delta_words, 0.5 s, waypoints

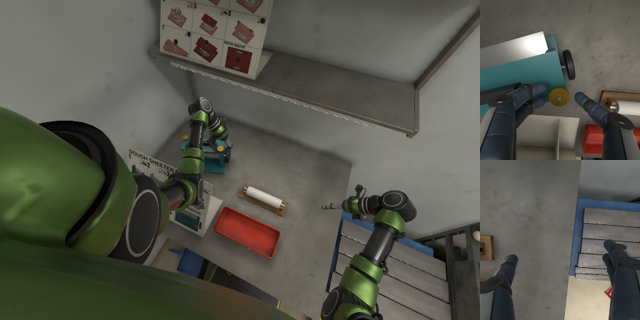R 426 805 261, 8 98 16, 96 -3 -27, 126, tips 0 -75 146, 12 74 147, -12 74 147. L -96 785 572, 0 100 0, 90 0 -43, 43, tips 0 31 145, 12 -29 147, -12 -29 146. Base. Head 26 57. Camera 1808, 0 84 54, 100 0 0

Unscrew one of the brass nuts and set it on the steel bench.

R right 0 L right 0 tipaway 0 close 14t500492500i500508500m500507501 B500500500 E499500
